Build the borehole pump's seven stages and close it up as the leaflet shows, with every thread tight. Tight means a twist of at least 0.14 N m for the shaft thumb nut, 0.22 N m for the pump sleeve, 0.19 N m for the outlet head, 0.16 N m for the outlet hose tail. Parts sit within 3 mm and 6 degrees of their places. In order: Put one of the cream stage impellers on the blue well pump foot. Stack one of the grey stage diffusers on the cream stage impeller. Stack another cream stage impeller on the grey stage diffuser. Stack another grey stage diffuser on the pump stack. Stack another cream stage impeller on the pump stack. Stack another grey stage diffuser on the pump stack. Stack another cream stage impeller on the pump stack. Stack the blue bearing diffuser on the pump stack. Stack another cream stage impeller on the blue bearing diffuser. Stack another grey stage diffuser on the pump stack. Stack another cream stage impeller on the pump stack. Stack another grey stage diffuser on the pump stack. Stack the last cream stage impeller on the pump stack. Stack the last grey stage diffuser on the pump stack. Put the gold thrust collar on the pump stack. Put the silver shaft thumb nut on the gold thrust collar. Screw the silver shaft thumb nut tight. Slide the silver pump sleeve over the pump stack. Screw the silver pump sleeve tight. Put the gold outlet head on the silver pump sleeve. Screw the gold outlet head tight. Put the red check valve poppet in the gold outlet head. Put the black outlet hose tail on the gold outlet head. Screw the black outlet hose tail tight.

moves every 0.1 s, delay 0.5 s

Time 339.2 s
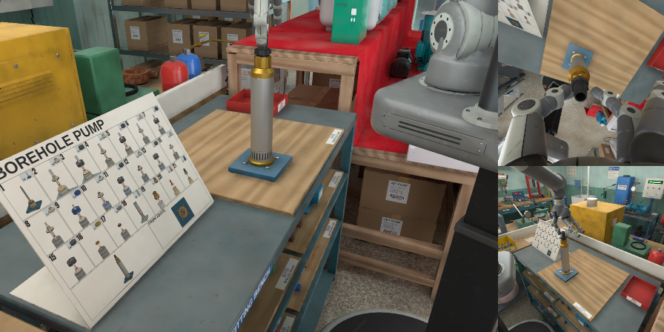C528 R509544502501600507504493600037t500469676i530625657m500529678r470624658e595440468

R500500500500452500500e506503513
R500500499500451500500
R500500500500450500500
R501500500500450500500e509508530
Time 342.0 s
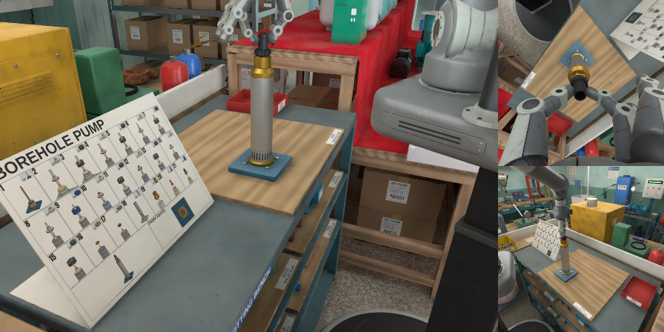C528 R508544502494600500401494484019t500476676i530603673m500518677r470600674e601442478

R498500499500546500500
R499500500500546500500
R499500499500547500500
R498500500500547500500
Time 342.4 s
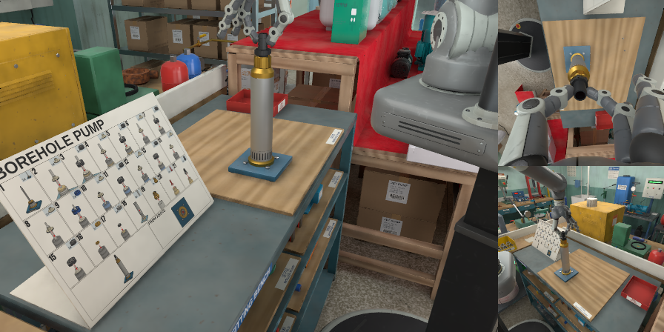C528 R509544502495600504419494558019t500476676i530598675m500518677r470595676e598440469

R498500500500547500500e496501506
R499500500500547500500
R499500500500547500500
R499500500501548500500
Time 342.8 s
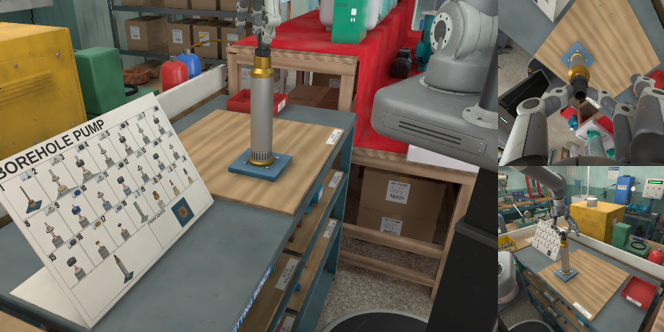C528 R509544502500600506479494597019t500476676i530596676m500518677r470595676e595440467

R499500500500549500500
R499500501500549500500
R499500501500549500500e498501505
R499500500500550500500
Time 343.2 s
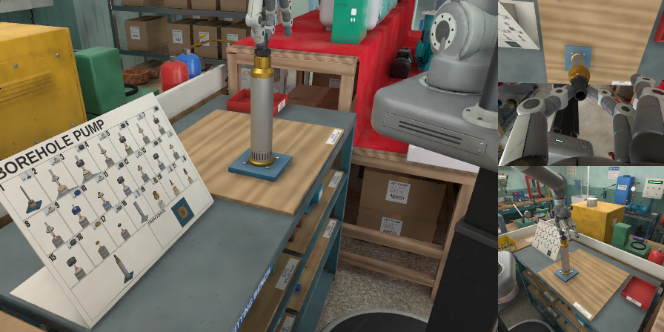C528 R510545501504600505550494587019t500476676i530595676m500519677r470595676e594440468

R499500501500549500500
R500500500500541500500
R500500500500530500500t500509497i500499500m500487495
R500500501500515500500t500503499i500499500m500496499
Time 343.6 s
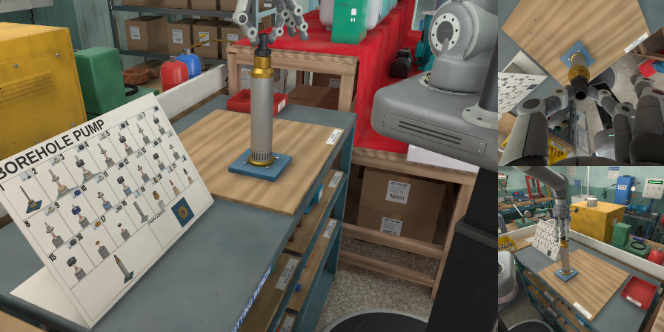C528 R509545500506600501596494529019t500477676i530595676m500519677r470595676e592440468

R500500501500504500500t500499500i500501500m500501500
Rt500498500i500501500m500502500
R500500500500496500500t500496500m500503500
R500500500500484500500t500495500i500502499m500504500r500502499
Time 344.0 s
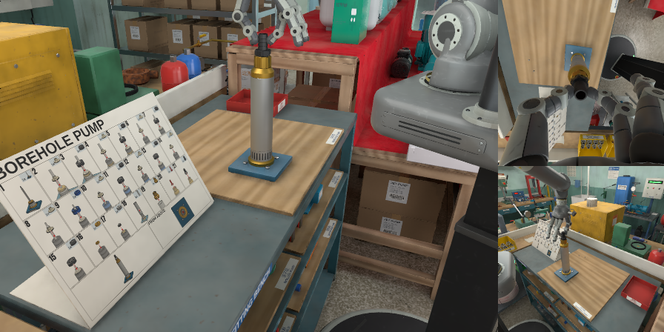C528 R508545500505600496591493459019t500477676i530595676m500519677r470595676e591440469

R500500500500471500500t500487500i500515492m500513500r500515492
R500500500500459500500t500487500i500519489m500515500r500517491
R500500500500451500500i500518489r500516490e503501503
R501502500500448500500i500514489r500515489
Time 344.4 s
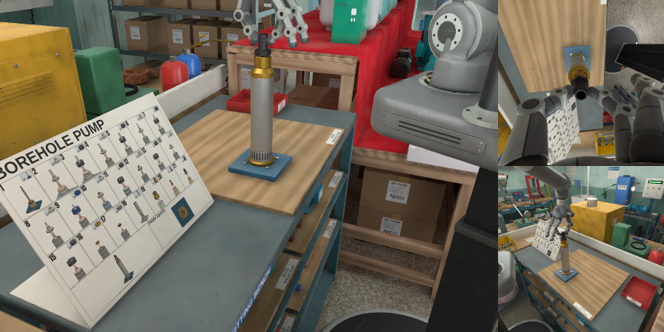C528 R508545500505600496584493446023t500475676i530596676m500521678r470595676e591440469

R501503501500448500500i500510492r500513490
R500503500500449500500
R499503501500451500500
R499503500500451500500i500503497e505499502
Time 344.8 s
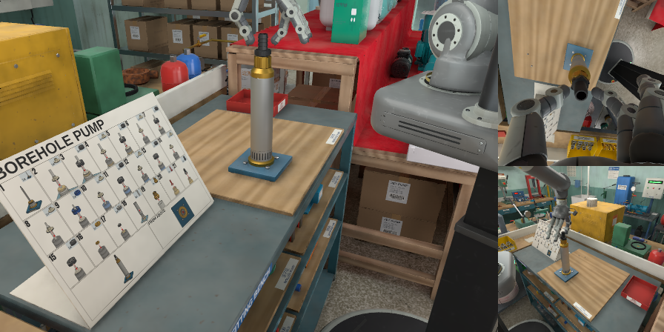C528 R509545500506600498599493485044t500465676i530608669m500532678r470607670e591440469

R500503501500451500500r500501499
R501503501500451500500
R500503499500451500500i500504497
R500503499500451500500e506500503
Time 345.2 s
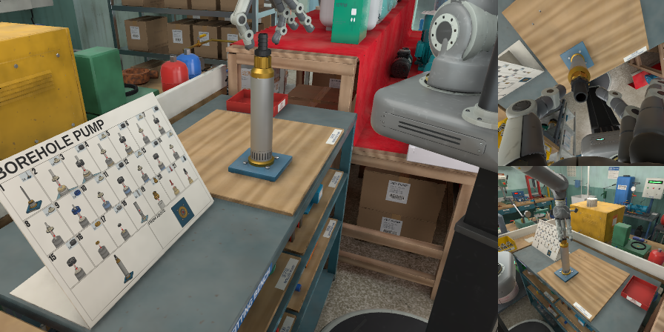C528 R509546501506600503585493553055t500460676i530620661m500538678r470622659e592440469

R500503500499451500500i500502498
R500503501499450500500
R499503500500450500500e506502511
R500503499500451500500
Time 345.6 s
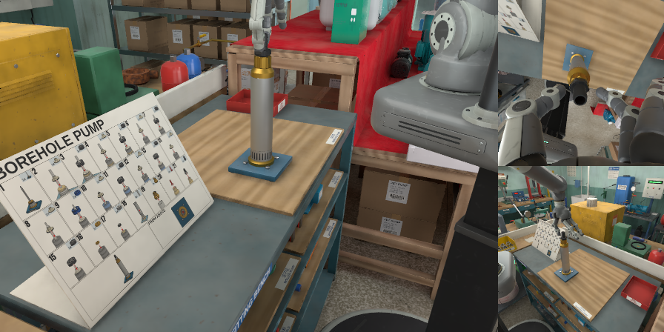C528 R509547502503600506524493597055t500460676i530622660m500538678r470624657e594440470

R501503500500450500500
R500503500500449500500e509508526
R500504500500448500500
R500504501500447500500
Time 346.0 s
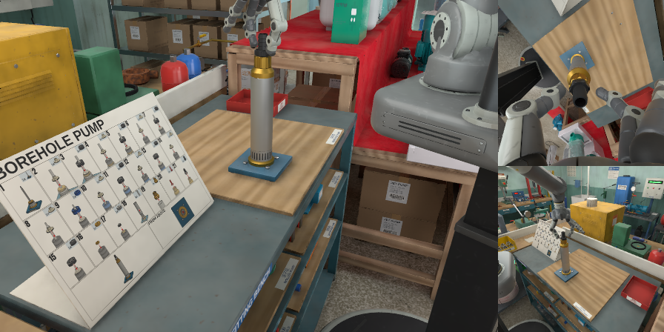C528 R508549502497600506441494581055t500460676i530625657m500538678r470624657e596440472

R500502500500447500500
R500501499500448500500
R501501500500448499500e504517533
R501500500500448499500t500501500
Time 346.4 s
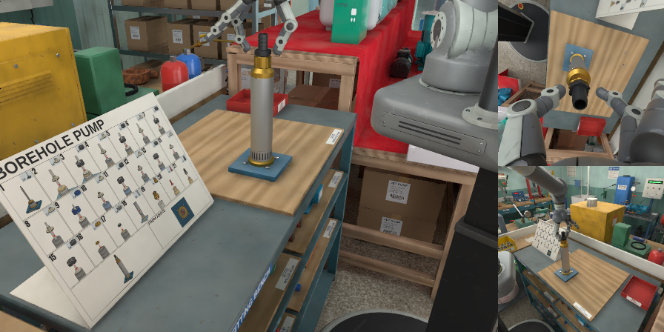C528 R508550501494600502401493516055t500460676i530625657m500538678r470624657e600443480

R500500500500455500500t500509500m500491500
R500500499500464500500t500512500m500488500
R500500499500477500500t500512500m500488500
R500500500500491500500t500502499m500499499
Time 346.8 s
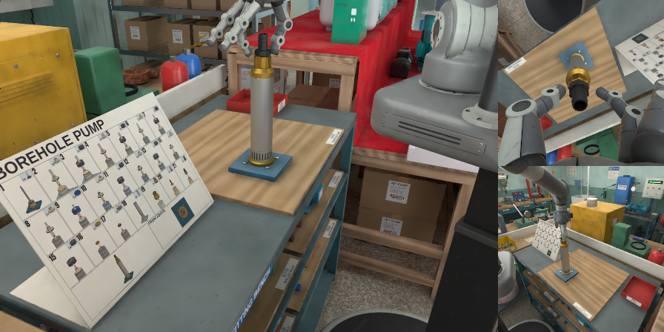C528 R507551501494600497422493438055t500460676i530625657m500538678r470624657e603449494

Rt500505498i500496504m500494498r500496504
Rt500509497i500493506m500485495r500493506
Rt500512496i500493506m500482494r500493506
R500500499500509500500t500515496i500492506m500481494r500492506
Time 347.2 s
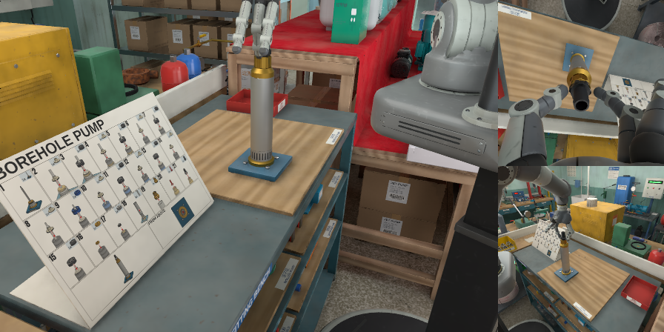C528 R508551501497600494474493404047t500464676i530625657m500534678r470624657e604455505

R499500499500522500500i500492506r500492506
R499499499500535500500i500492506r500492506e499491487
R499499499500544500500i500492505r500492505
R499500500500549500500i500492505r500492505
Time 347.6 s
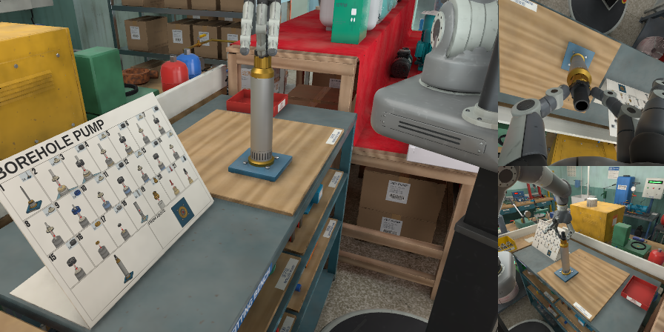C528 R508551501498600493488493401037t500468676i530621660m500528677r470621660e604456506

R499500499500552500500r500493504
R499500499500553500500i500494503r500493504
R499500500500552500500
R499500500500552501500i500496502m500483495r500495502e493489471
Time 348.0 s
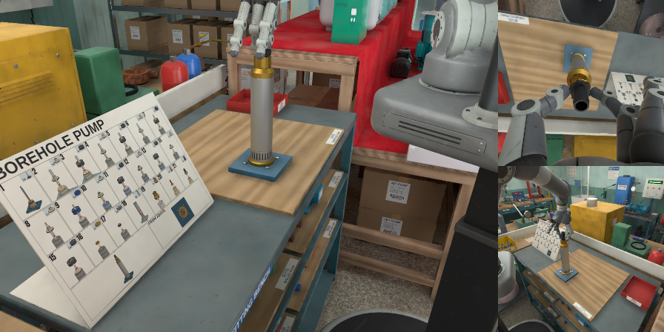C528 R507551501497600494466493406036t500468676i530613667m500527677r470613666e604453502

R499500500500553501500i500495502
R499500500500552500500r500497501
R498500500500550500500i500496502r500497501
R499500500500549501500
